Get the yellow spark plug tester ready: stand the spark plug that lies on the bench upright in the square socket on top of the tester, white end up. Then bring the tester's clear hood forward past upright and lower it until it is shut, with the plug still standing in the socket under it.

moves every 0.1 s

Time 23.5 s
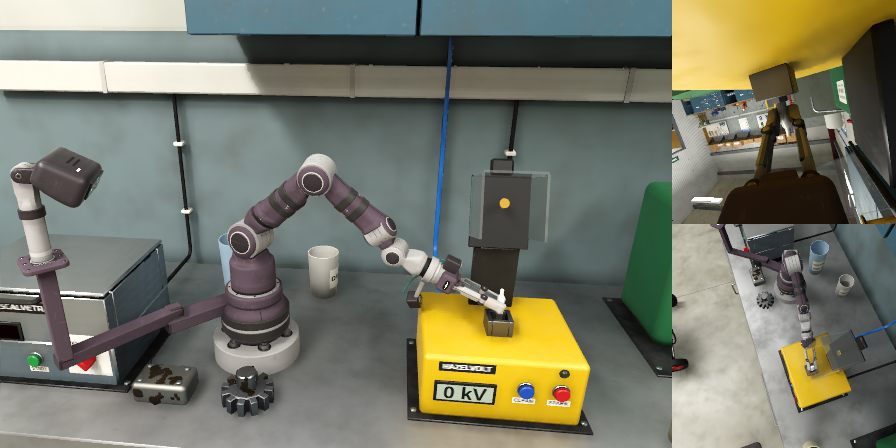C522 R564614443589538476526500596013e488562458

hold
hold
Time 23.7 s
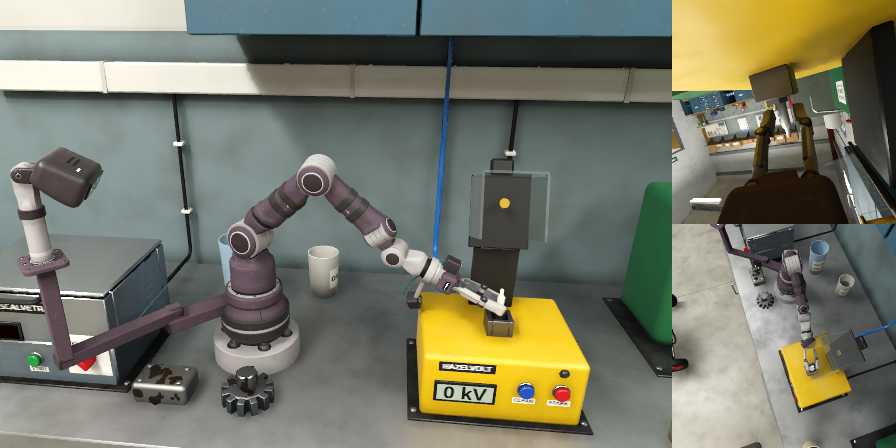C522 R564614443589538476526500597028e488562458

hold
hold
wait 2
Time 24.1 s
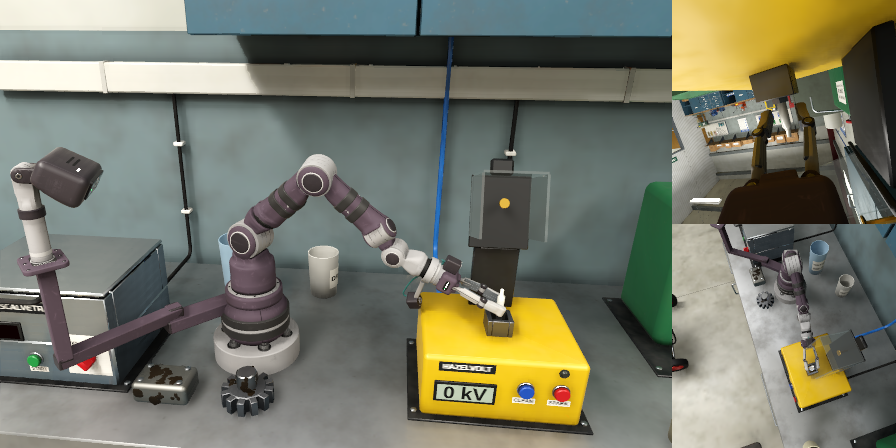C522 R564614443589538476526500597029e488562458

R493498502
R485496505
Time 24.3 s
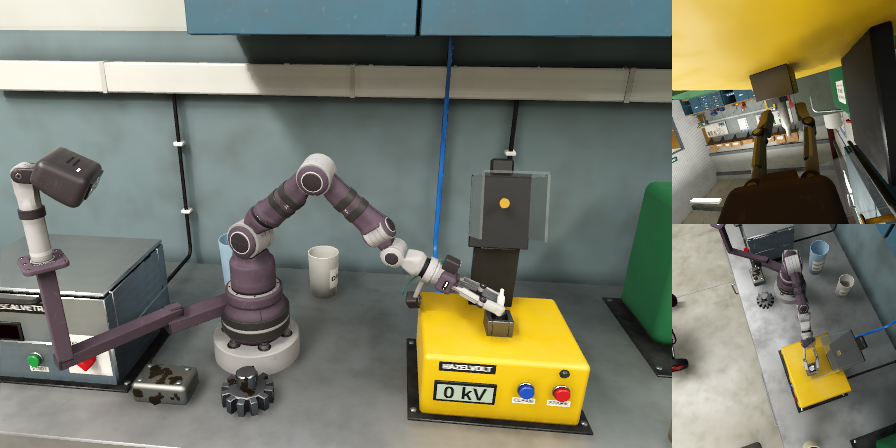C522 R563613443589538476526500597029e488562458

R472489509
R463482512499500500500
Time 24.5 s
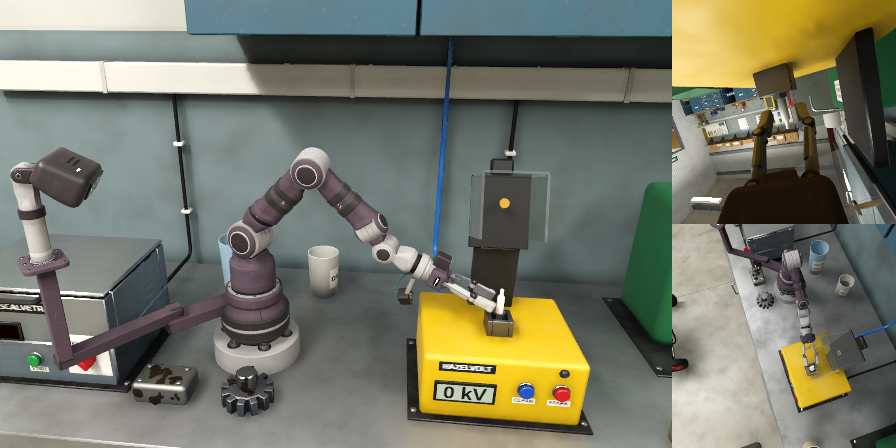C522 R559612445589538476526500597030e486559459

R459470515496500500500
R461459518492499499500
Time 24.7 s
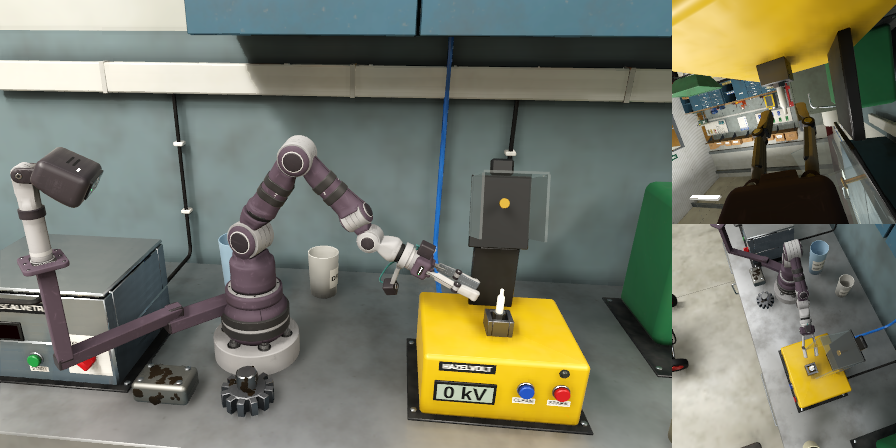C522 R552607447589537475526502597029e480555462

R467449521488497498500
R475441523484496497507
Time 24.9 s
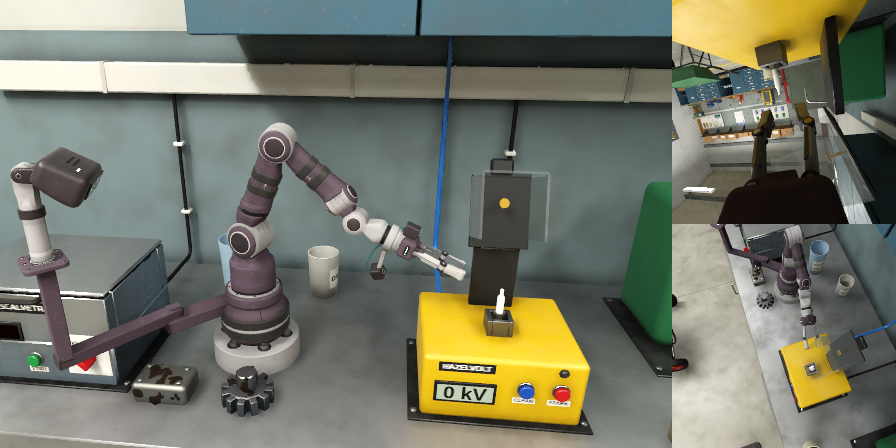C522 R547598451590534474524508597029e472550466

R483436526483495495500
R490434529484494494512
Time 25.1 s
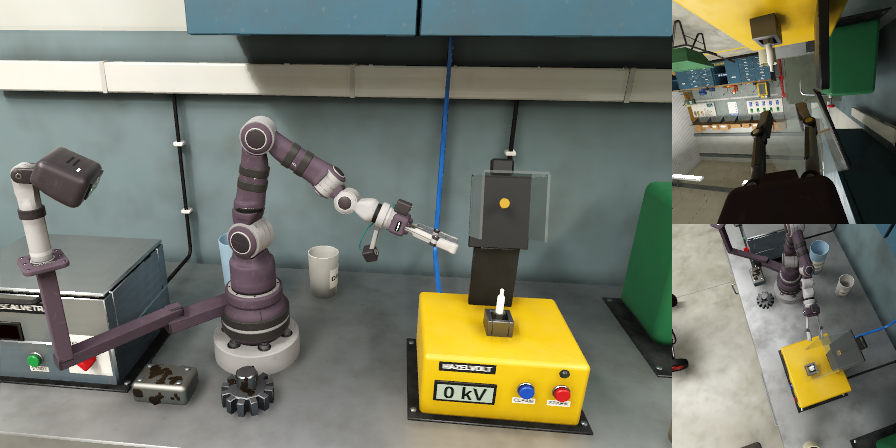C522 R544588455592530474522517596034e463548471

R497434532485493492500
R503436535486491491500
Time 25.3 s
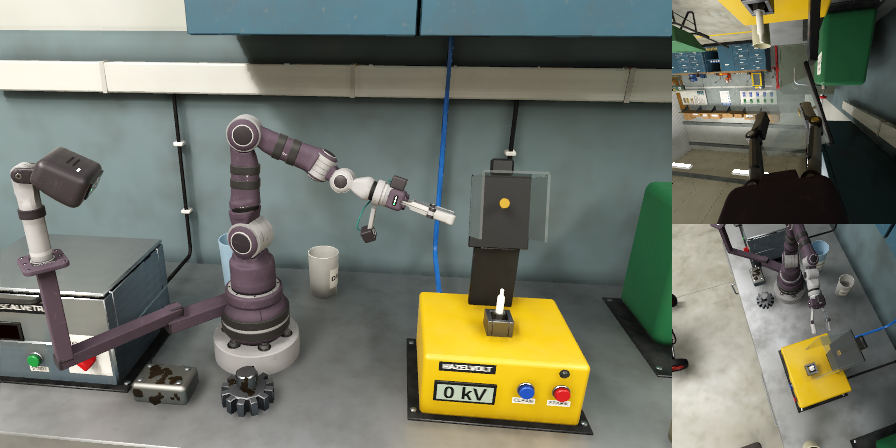C522 R544578460594524475519524595041e457548474

R510440538488490488500
R516445539489489487500
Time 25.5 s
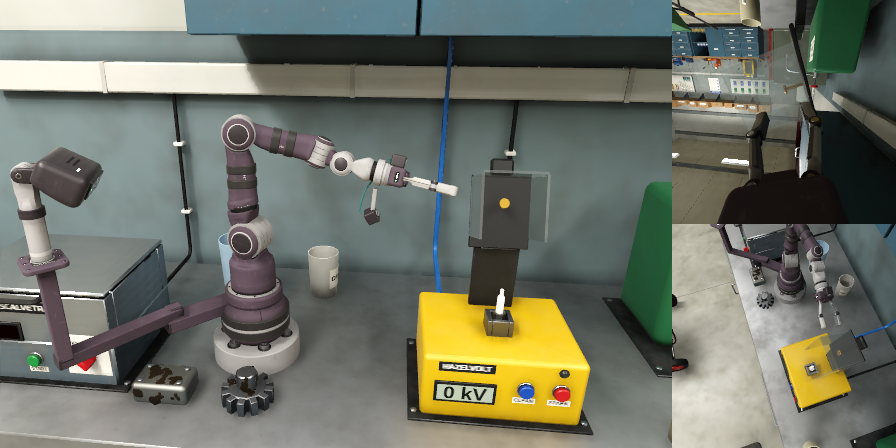C522 R545568466596517479515530594041e454548475

R522457536492490487500
R528470529495492489500
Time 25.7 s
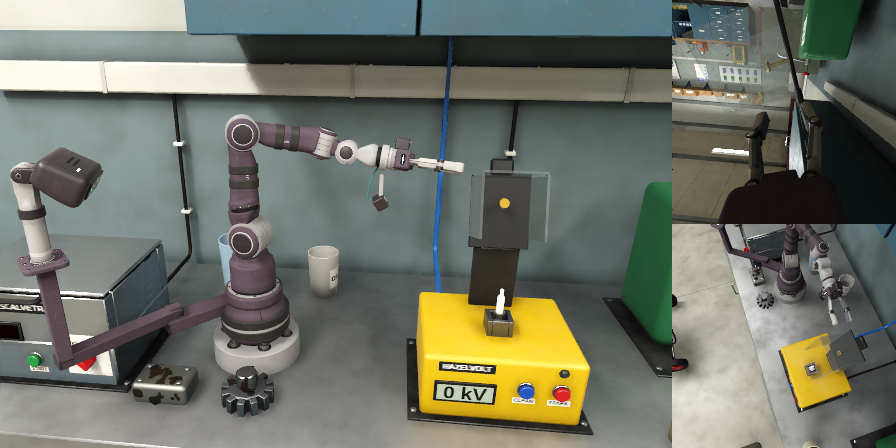C522 R549561472598509484512533594041e455548475

R534484521497495492500
R538496513
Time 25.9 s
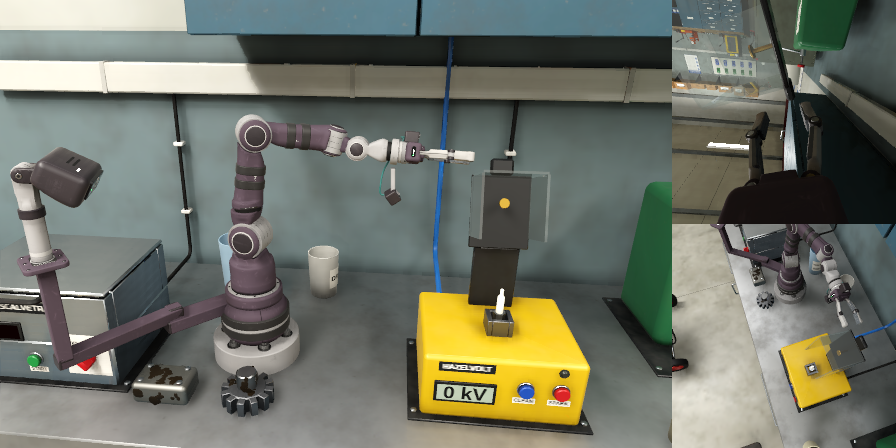C522 R554558475599505487511534593041e460548473

R539505505
R536511500
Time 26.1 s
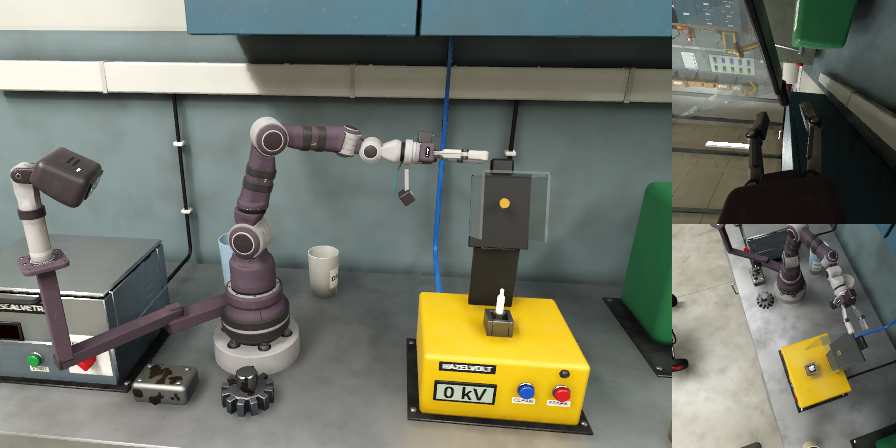C522 R561559476599504487511534593041e467549472

R527511497
R518509497
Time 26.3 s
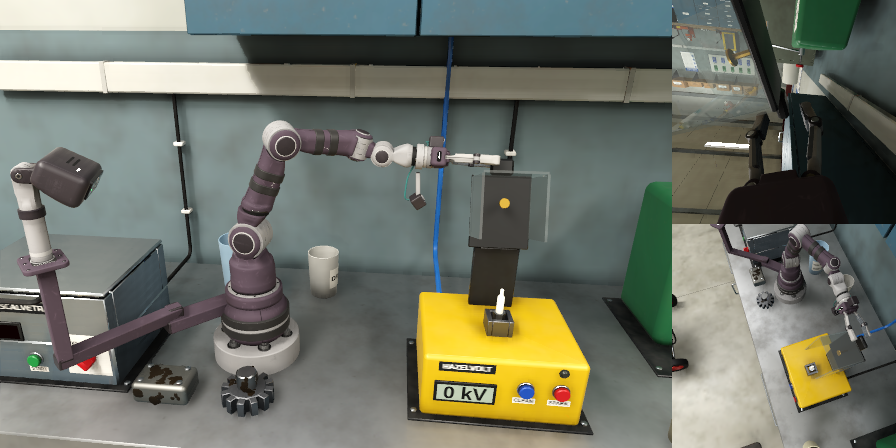C522 R565561475599504487511534593041e473550471

hold
hold
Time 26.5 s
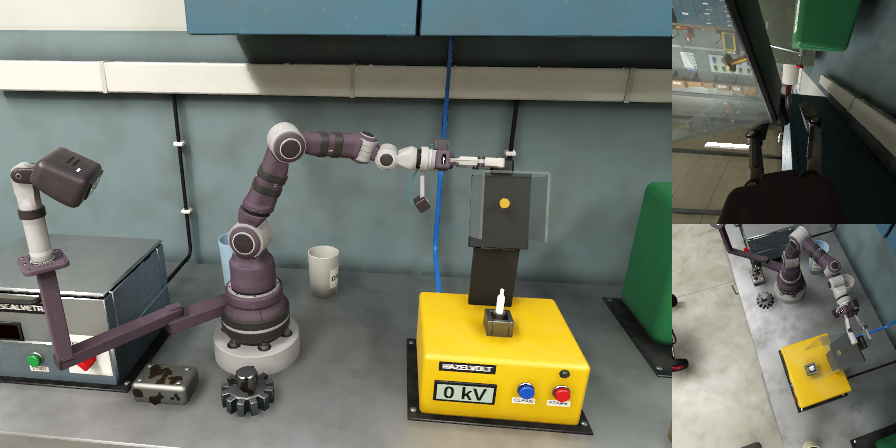C522 R567562475599504487511534593042e475551470

hold
R501500499500500500460
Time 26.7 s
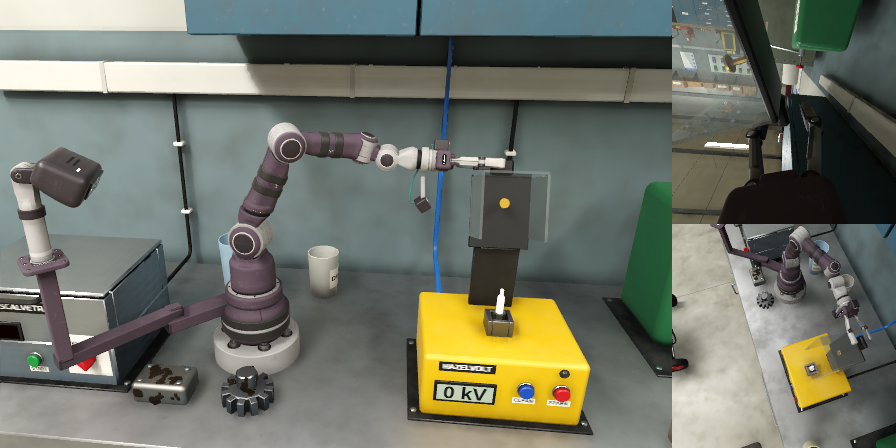C522 R567562475599504487511534593042e475551470

R501500499500500500460
R500500499500500500460
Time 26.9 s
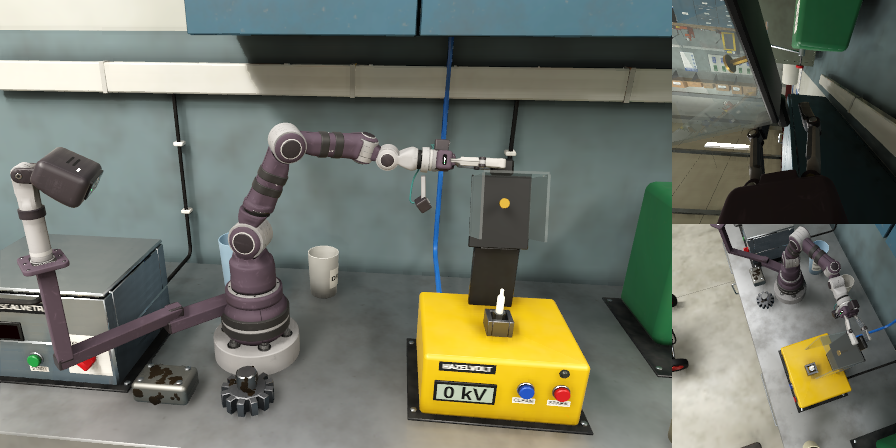C522 R567562475599504487511534593035e475551470

R500500500500500500462
hold
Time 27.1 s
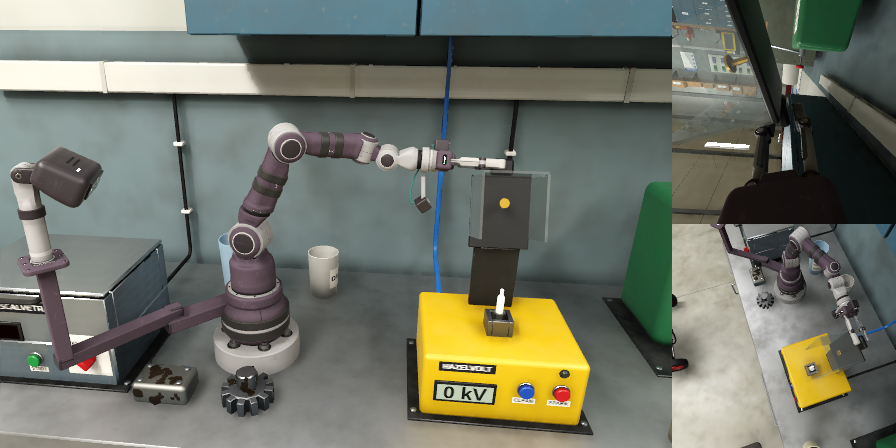C522 R567562475599504487511534593018e475551470

hold
hold
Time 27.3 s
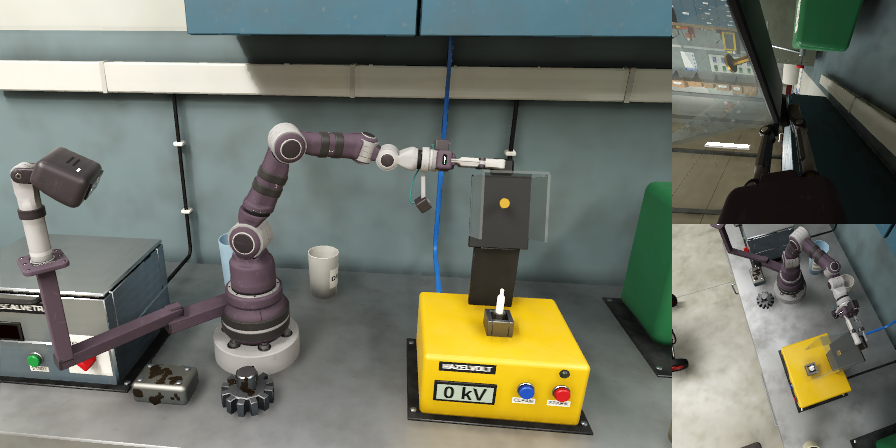C522 R567562475599503487511534593014e475551470

hold
hold
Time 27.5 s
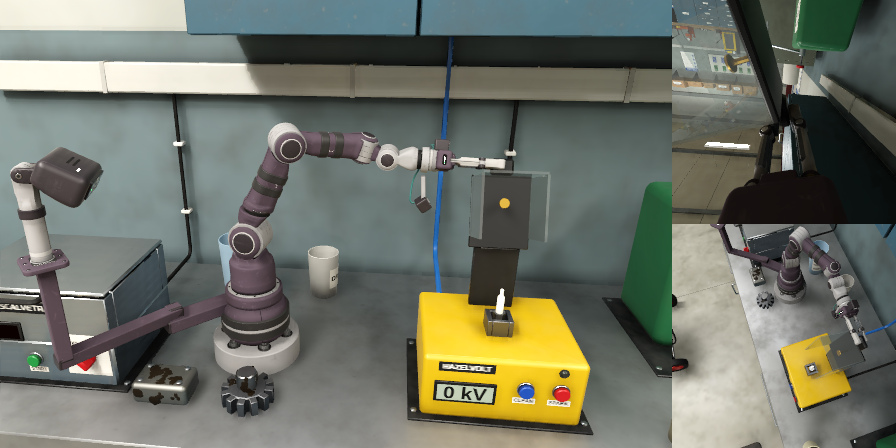C522 R567562475599503487511534593013e475551470

hold
R500499497503500500500
R499498492507500499500
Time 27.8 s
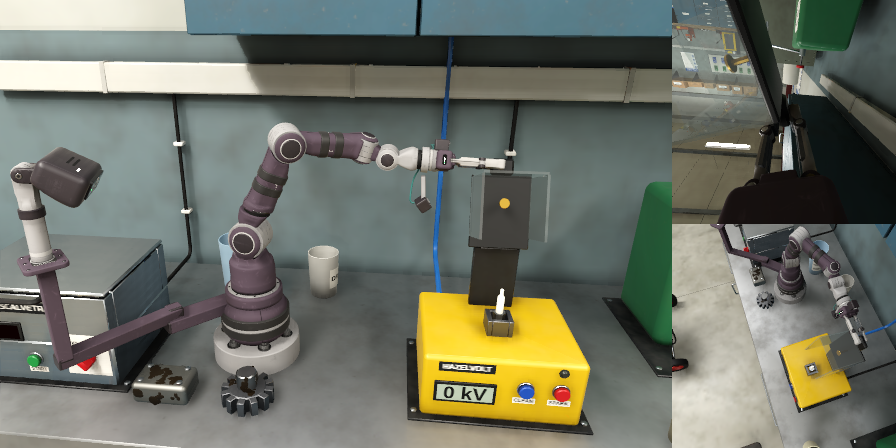C522 R567562474599503487511533594013e475551470

R498496483514500499500
R497495476520500498500
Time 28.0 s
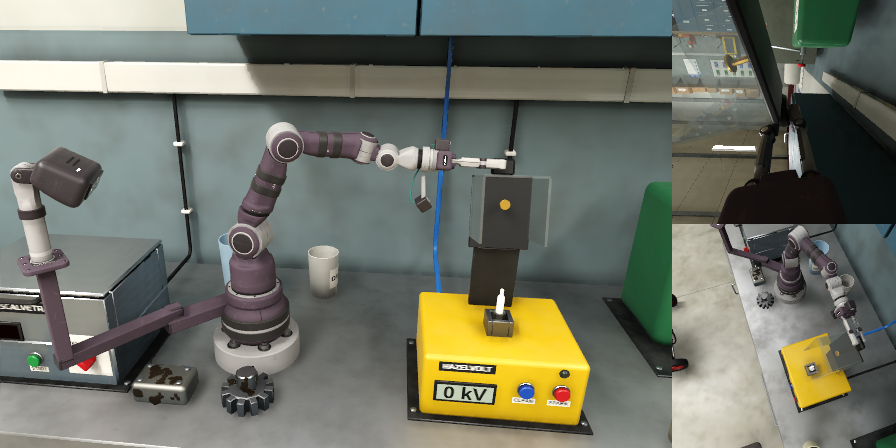C522 R566561471599504488511525596013e474551470

R497496471523500498500
R496497468525500497500
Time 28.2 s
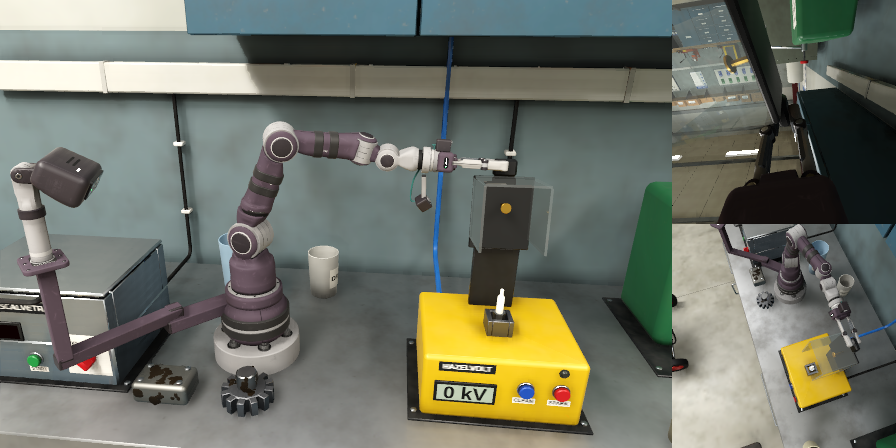C522 R566560467599504489511512599013e473550468

R496500467525501497500
R496502467525501497500
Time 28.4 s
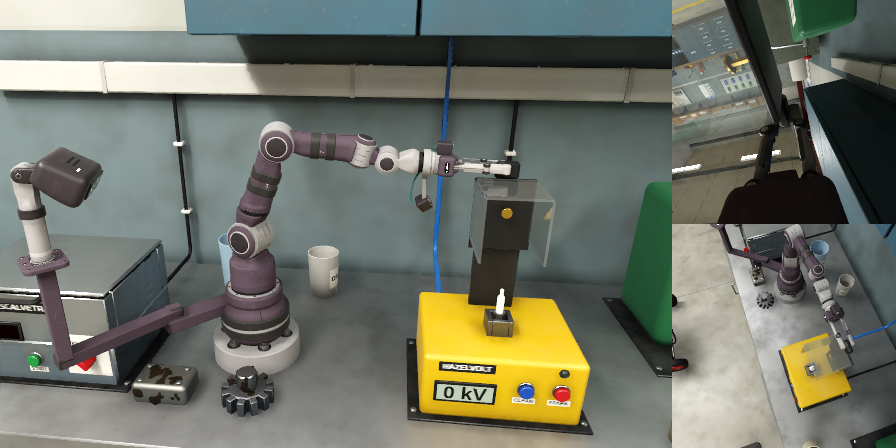C522 R565560461599504489511498599013e471550467

R496505467525501498500
R496507467525500498500
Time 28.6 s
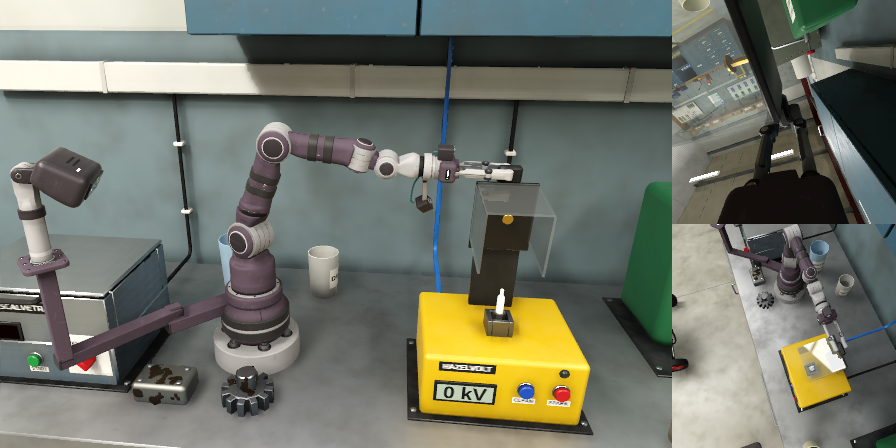C522 R565560456599503489511484598013e471550466

R497510467526500498500
R497512468526501498500
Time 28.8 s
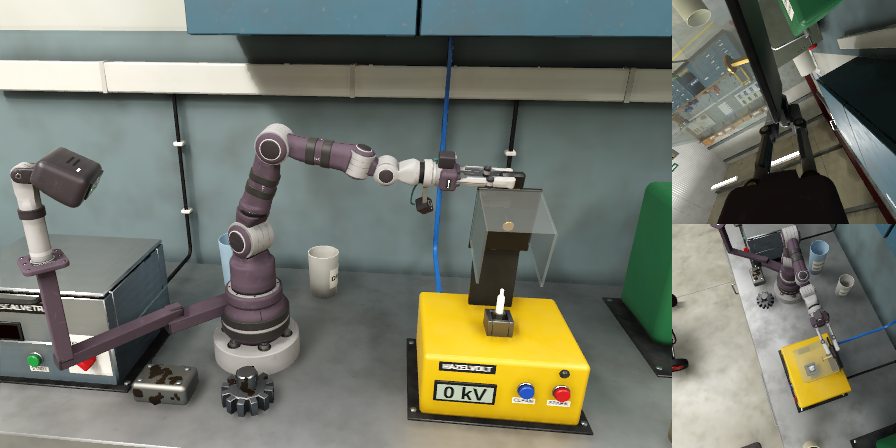C522 R564562451599503490510469595013e471550464

R497514469526501498500
R497516471525501498500
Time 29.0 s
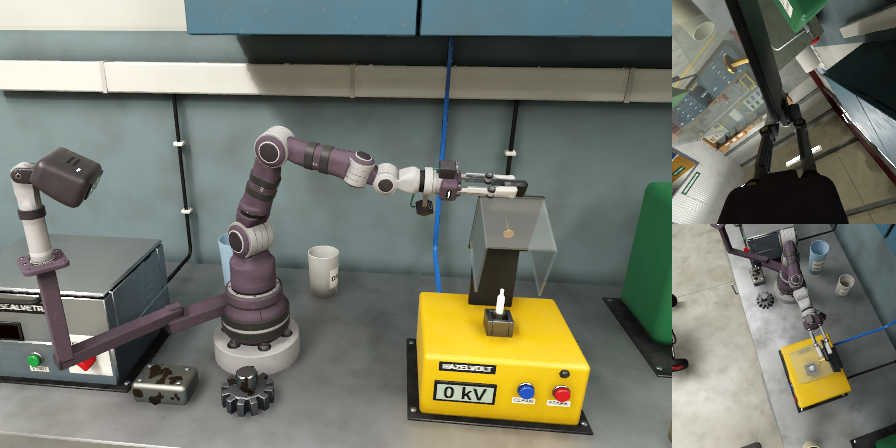C522 R563564446599503490510456589013e471551462

R497519472525500497500
R497521473525500497500
